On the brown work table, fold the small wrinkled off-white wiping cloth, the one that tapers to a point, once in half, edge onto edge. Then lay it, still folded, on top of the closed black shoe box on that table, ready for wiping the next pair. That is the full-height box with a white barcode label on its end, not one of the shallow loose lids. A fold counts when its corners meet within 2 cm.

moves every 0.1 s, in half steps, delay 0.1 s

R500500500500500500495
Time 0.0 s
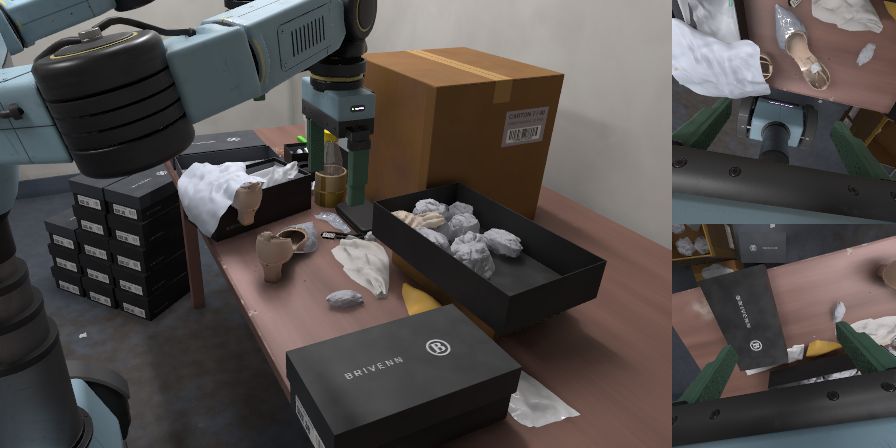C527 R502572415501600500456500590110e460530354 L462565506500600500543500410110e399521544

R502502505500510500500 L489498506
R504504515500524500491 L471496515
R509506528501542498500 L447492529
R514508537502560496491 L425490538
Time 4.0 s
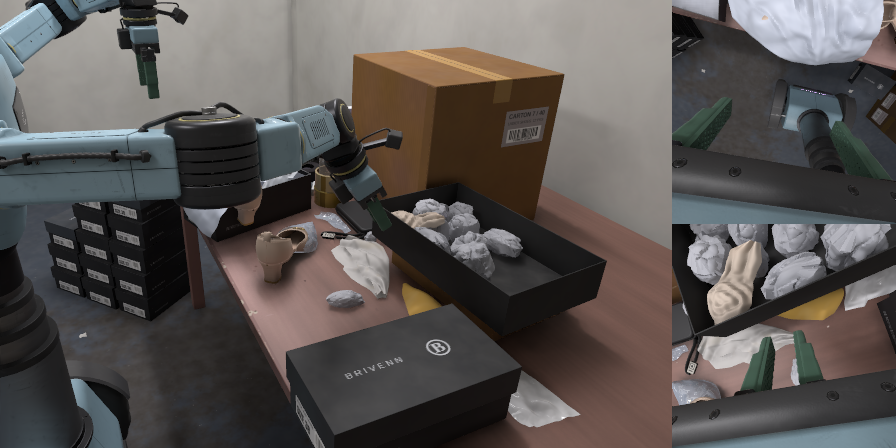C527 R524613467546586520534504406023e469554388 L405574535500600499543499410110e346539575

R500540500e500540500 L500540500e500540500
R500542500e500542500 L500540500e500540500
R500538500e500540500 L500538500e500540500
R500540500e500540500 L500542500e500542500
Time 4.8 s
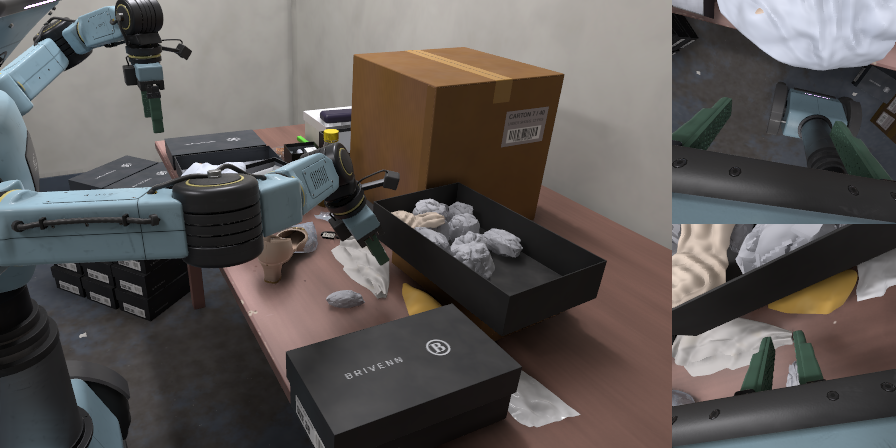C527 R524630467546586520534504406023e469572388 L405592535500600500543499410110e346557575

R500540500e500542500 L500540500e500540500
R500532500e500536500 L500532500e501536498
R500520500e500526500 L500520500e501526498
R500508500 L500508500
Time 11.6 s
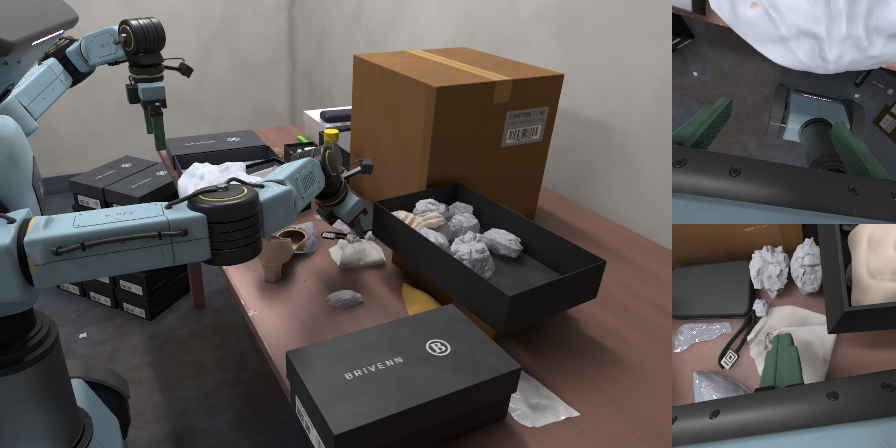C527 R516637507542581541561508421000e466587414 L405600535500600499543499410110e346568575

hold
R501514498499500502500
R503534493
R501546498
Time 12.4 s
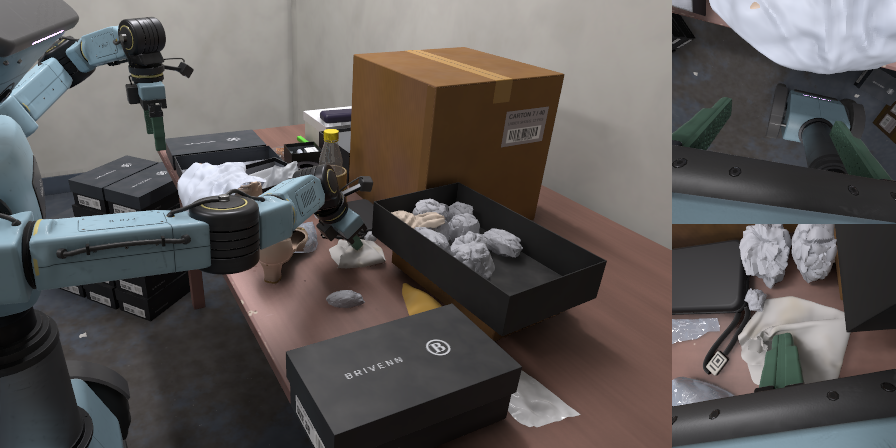C527 R515648510541582540561509421000e464593418 L405600535500600500543500410110e346568575

R490504535
R491506533
R494510523
R496510514
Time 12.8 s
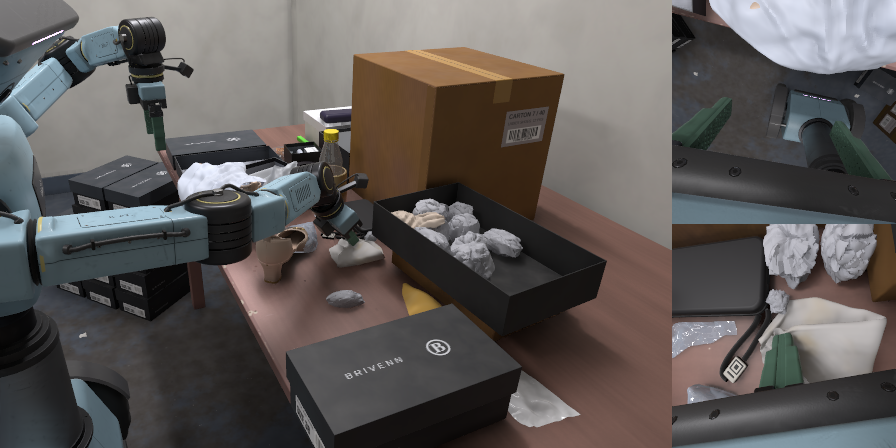C527 R513649517541582540561509421000e460595426 L405600535500600500543500410110e346567575

hold
R499502502
hold
R500494500
R498478499
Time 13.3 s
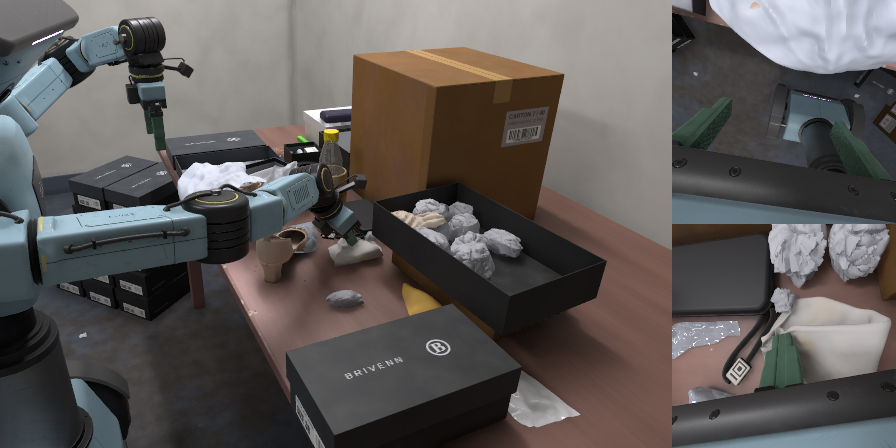C527 R513650518541582540561509421000e459596428 L405600535500600500543500410110e346567575

R497460497500502500500
R498448490500506500500
R502454477498514499510e514462480
R508472459496524498508e512464475
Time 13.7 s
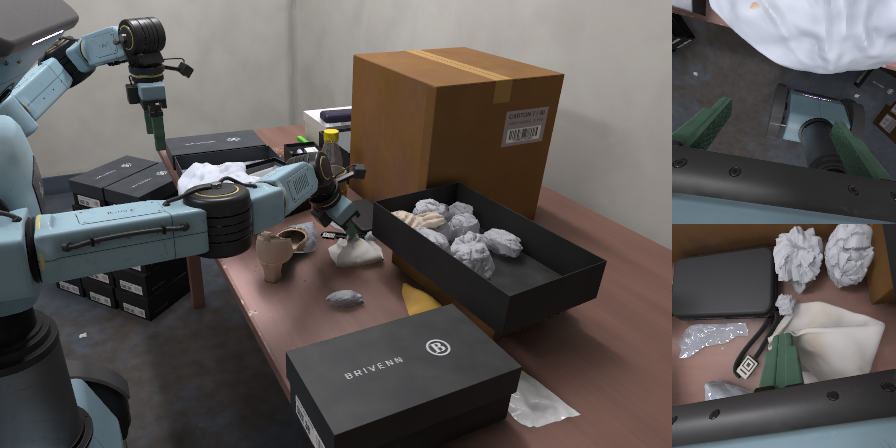C527 R513643517542582540559508420000e461591426 L405600535500600499543499410110e346568575

R508486449495532497508
R510494445495534497500
R510494445495534496508
R510494445495534496500
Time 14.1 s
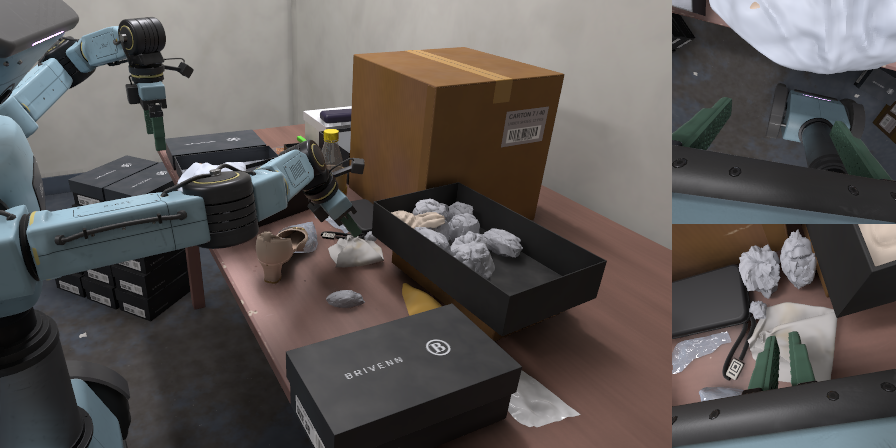C527 R514638507551582527541505409013e463585421 L405600535500600499543499410110e346568575

R506496452495530497500
R506496463495522497500
R504498478496514498500
hold
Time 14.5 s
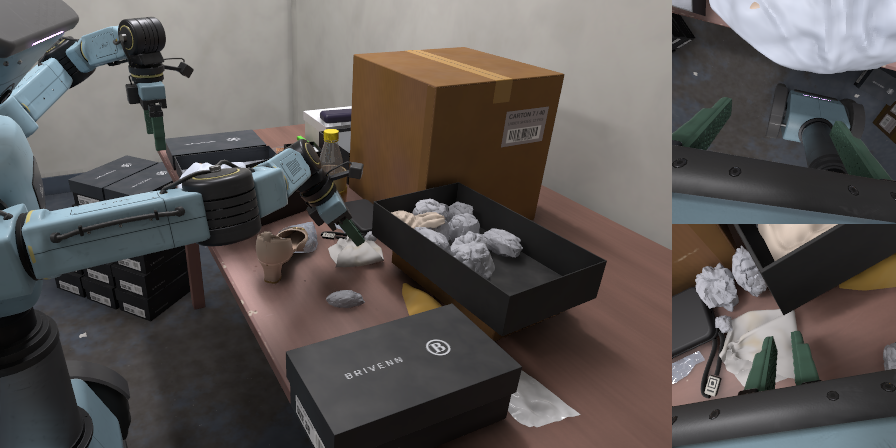C527 R516637497557581513520501402018e464582418 L405600535500600499543499410110e346568575

R500500500500502500503
R500500500
hold
hold
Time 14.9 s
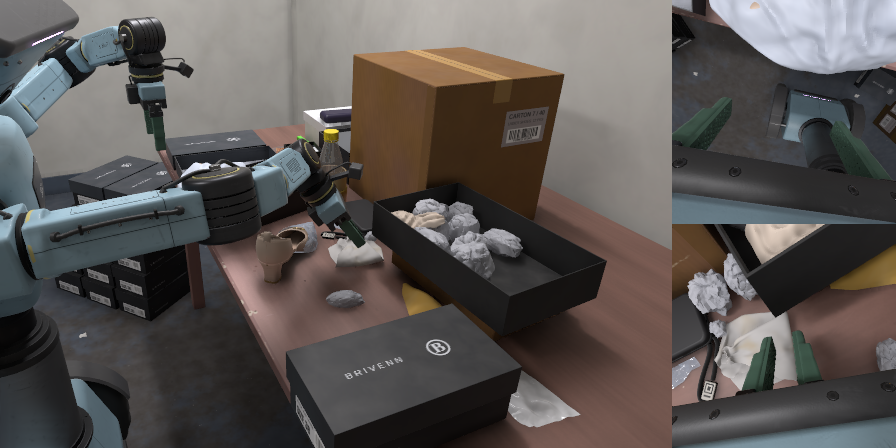C527 R516637496558581511517501401021e464582418 L405600535500600500543499410110e346568575

hold
R502510501499500502515
R505528503
R510542502498502499500
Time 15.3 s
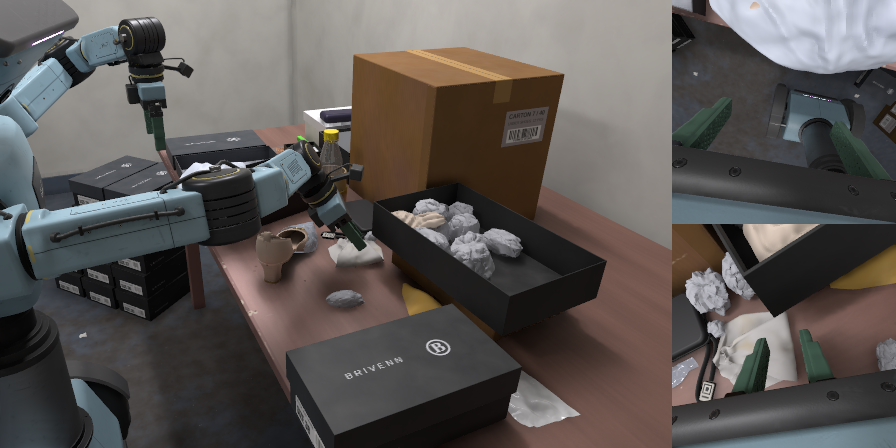C527 R516639496557581510517500401036e464583418 L405600535500600500543500410110e346568575

R510546502
R510542502500502500500
R508534502500502500500
R504524502500502500500
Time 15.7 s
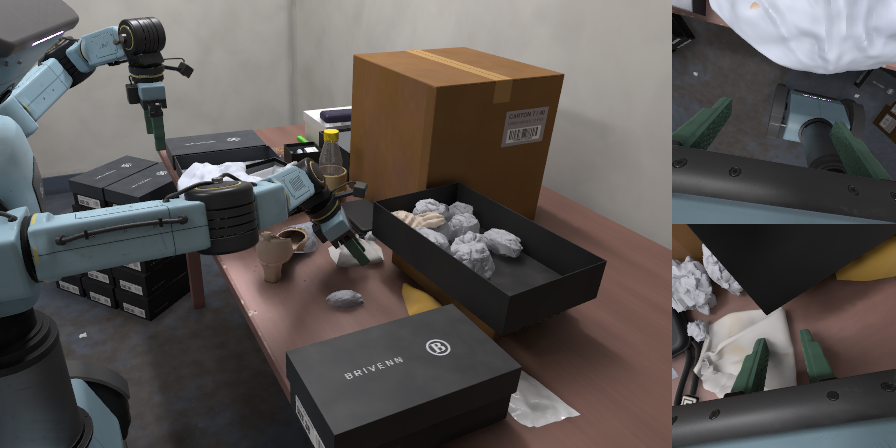C527 R519648496558581509515500401036e463588421 L405600535500600500543500410110e346568575

R502512501
R500508500
R500508500
hold
